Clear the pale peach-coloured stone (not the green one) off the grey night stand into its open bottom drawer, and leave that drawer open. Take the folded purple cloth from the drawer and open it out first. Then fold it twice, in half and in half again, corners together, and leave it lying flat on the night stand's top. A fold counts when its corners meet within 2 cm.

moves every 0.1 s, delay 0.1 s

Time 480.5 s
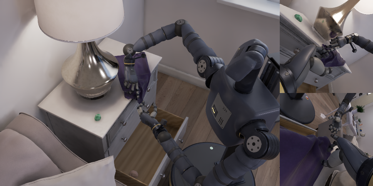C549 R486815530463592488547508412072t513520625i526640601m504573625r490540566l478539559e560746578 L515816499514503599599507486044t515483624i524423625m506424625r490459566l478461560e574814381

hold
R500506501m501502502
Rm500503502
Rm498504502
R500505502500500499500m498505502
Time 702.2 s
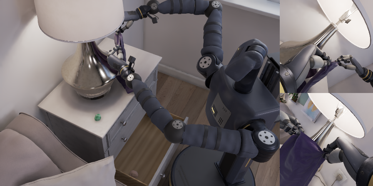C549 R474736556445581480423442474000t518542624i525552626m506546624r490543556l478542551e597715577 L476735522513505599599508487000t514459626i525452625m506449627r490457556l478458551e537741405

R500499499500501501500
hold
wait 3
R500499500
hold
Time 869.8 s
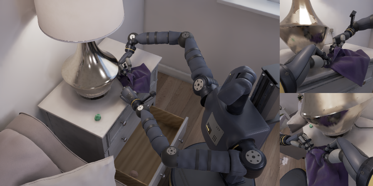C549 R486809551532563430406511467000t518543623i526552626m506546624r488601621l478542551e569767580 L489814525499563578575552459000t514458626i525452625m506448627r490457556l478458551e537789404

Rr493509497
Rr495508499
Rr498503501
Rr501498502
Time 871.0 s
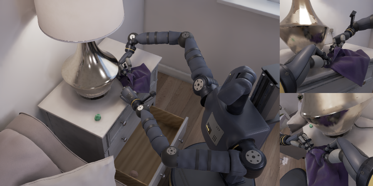C549 R486809551533563430406512467000t518543623i526552626m506546624r488601622l478542551e569767580 L489814525499563578575552459000t514458626i525452625m506448627r490457556l478458551e537789404

Rr492506497
hold
Rr496505500
Rr499499502
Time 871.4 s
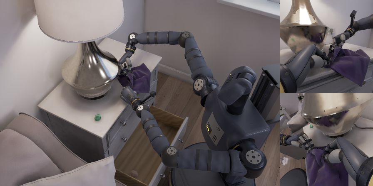C549 R486809551532563430406511467000t518543623i526552626m506545624r485604620l478542551e569767580 L489814525498563578575552459000t514458626i525452625m506448627r490457556l478458551e537789404

Rr501495503
Rr503495503
Rr503494503
hold
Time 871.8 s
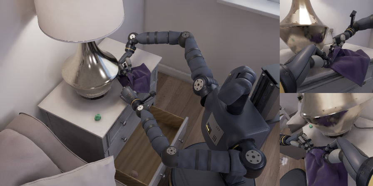C549 R485809551532564430406511467000t518543623i526552626m506545624r489602623l478542551e569767580 L489814525499563578575552459000t514458626i525452625m506448627r490457556l478458551e537789404

Rr500498500
Rr497502498
Rr494505497
Rr492505497
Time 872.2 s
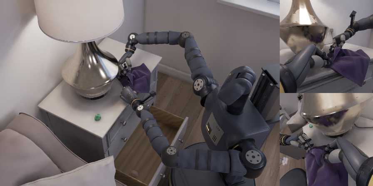C549 R486810551532563430406512467000t518543623i526552626m506545624r490600622l478542551e569767580 L489814525499563578575552459000t514458626i525452625m506448627r490457556l478458551e537789404

Rr492507497
Rr492507497
Rr494507499
Rr497502501
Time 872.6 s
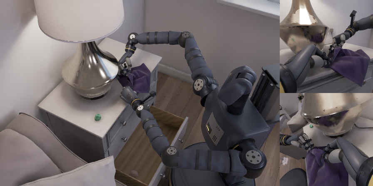C549 R486809551532563430406511467000t518543623i526552626m506545624r485605619l478542551e569767580 L489814525498563578575552459000t514458626i525452625m506448627r490457556l478458551e537789404

R500503501r499496503
R501503501r501495503
R503503501r502494503
R505503502r503492503
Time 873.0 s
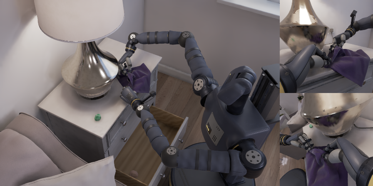C549 R486809552532564430406511467000t518543623i526552626m506545624r487605622l478542551e569767580 L489814525499563578575552459000t514458626i525452625m506448627r490457556l478458551e537789404

R506502502r501492502
R506501502r499494500
R505501502r495502498
R504501502r493505497
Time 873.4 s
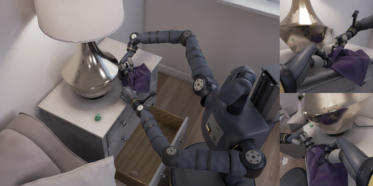C549 R488810552532564430406511467000t518543623i526552626m506545624r490598623l478542551e571765580 L489814525499563578575552459000t514458626i525452625m506448627r490457556l478458551e537789404

R504501502r492506497
R503501502r491508497
R501502502r492508498
Rr495504500
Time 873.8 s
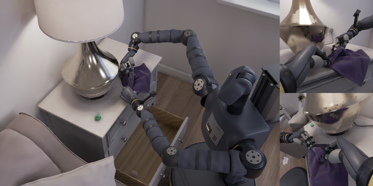C549 R490809553532563430406511467000t518543623i526552626m506545624r485604620l478542551e572764580 L489814525499563578575552459000t514458626i525452625m506448627r490457556l478458551e537789404

Rr498500502
R499503501r500496503
Rr501495503
Rr502494503
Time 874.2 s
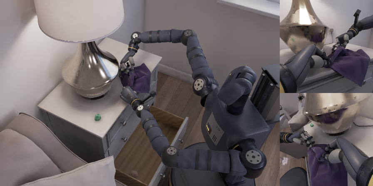C549 R490809553532564430406511467000t518543623i526552626m506545624r487604622l478542551e572764580 L489814525499563578575552459000t514458626i525452625m506448627r490457556l478458551e537789404

Rr502493502
Rr500494500
Rr498501498
Rr495505497
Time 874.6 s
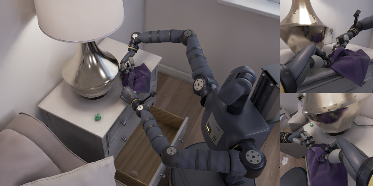C549 R490810553532564430406511467000t518543623i526552626m506545624r490599623l478542551e572764580 L489814525499563578575552459000t514458626i525452625m506448627r490457556l478458551e537789404

Rr493506497
Rr492508497
Rr492509497
Rr493506499
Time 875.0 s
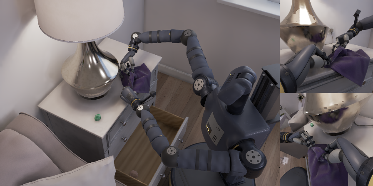C549 R490809553532563430406511467000t518543623i526552626m506545624r486603620l478542551e572764580 L489814525498563578575552459000t514458626i525452625m506448627r490457556l478458551e537789404

Rr496501501
Rr499496503
Rr501495503
R500503500r502495503
Rr502494503
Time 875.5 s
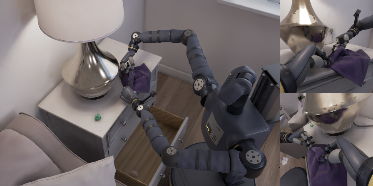C549 R490809553532564430406511467000t518543623i526552626m506545624r487603622l478542551e572763580 L489814525499563578575552459000t514458626i525452625m506448627r490457556l478458551e537789404

Rr501495502
Rr500496500
Rr497501498
Rr495505497
Rr493505497
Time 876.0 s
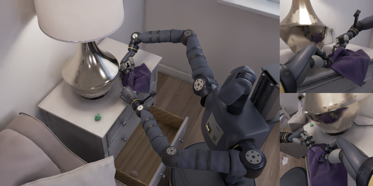C549 R490810553532564430406511467000t518543623i526552626m506545624r490600623l478542551e572764580 L489814525499563578575552459000t514458626i525452625m506448627r490457556l478458551e537789404

Rr492507497
Rr492507497
Rr493506499
Rr496501501
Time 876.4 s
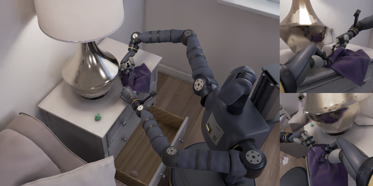C549 R490809553532563430406511467000t518543623i526552626m506545624r486604620l478542551e572763580 L489814525498563578575552459000t514458626i525452625m506448627r490457556l478458551e537789404

Rr499495503
Rr501495503
Rr502495503
Rr503495503
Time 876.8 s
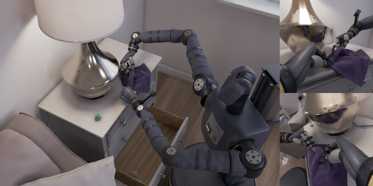C549 R490809553532564430406511467000t518543623i526552626m506545624r487603622l478542551e572763580 L489814525499563578575552459000t514458626i525452625m506448627r490457556l478458551e537789404

hold
Rr500498500
Rr497502498
Rr494505497
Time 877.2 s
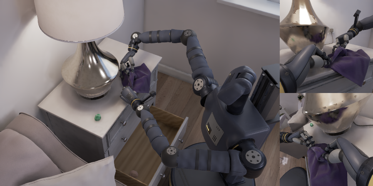C549 R490810553532564430406511467000t518543623i526552626m506545624r490600623l478542551e572763580 L489814525499563578575552459000t514458626i525452625m506448627r490457556l478458551e537789404

Rr492505497
Rr492506497
Rr492505497
Rr494505499
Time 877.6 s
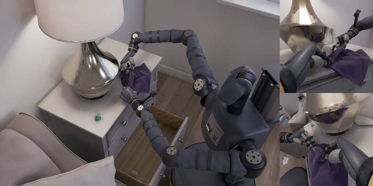C549 R490809553532563430406511467000t518543623i526552626m506545624r486604620l478542551e572764580 L489814525498563578575552459000t514458626i525452625m506448627r490457556l478458551e537789404

Rr496501501
Rr499496503
Rr501495503
Rr502495503
Rr502495503
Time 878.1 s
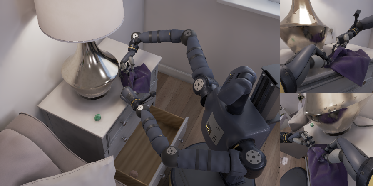C549 R490809553532564430406511467000t518543623i526552626m506545624r487603622l478542551e572763580 L489814525499563578575552459000t514458626i525452625m506448627r490457556l478458551e537789404

hold
Rr499498500
Rr497502498
Rr495505497
Rr493505497
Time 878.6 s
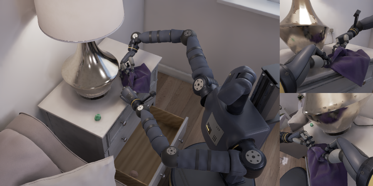C549 R490810553532564430406511467000t518543623i526552626m506545624r489601623l478542551e572764580 L489814525499563578575552459000t514458626i525452625m506448627r490457556l478458551e537789404

Rr492505497
Rr492505497
Rr494504499
Rr496500502
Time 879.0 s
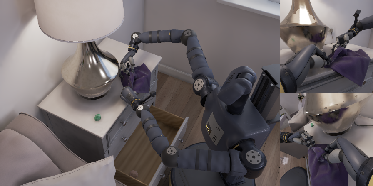C549 R490809553532563430406511467000t518543623i526552626m506545624r486604619l478542551e572763580 L489814525498563578575552459000t514458626i525452625m506448627r490457556l478458551e537789404

Rr499495504
Rr501495503
Rr502494503
Rr502495502
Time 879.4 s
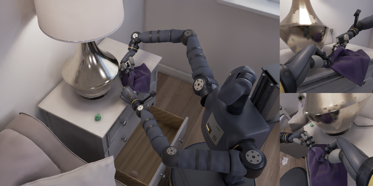C549 R490809553532564430406511467000t518543623i526552626m506545624r487603622l478542551e572763580 L489814525499563578575552459000t514458626i525452625m506448627r490457556l478458551e537789404

hold
Rr499499499
Rr497503498
Rr495505497
Rr494505497
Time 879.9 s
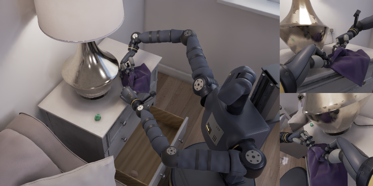C549 R490810553532563430406511467000t518543623i526552626m506545624r489601622l478542551e572764580 L489814525499563578575552459000t514458626i525452625m506448627r490457556l478458551e537789404

Rr493506497
Rr493506498
Rr494504500
Rr496498502
Rr498494504
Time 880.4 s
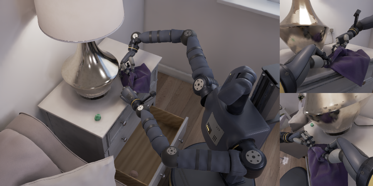C549 R490809553532563430406511467000t518543623i526552626m506545624r486605620l478542551e572763580 L489814525498563578575552459000t514458626i525452625m506448627r490457556l478458551e537789404

Rr500494503
Rr501494503
Rr502495502
Rr501496501
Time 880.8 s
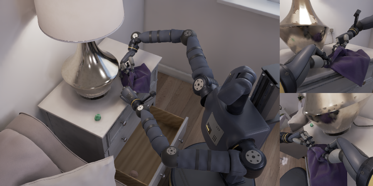C549 R490809553532564430406511467000t518543623i526552626m506545624r488601623l478542551e572763580 L489814525499563578575552459000t514458626i525452625m506448627r490457556l478458551e537789404

Rr500499499
Rr498503497
Rr496505497
Rr494506497
Rr493507498
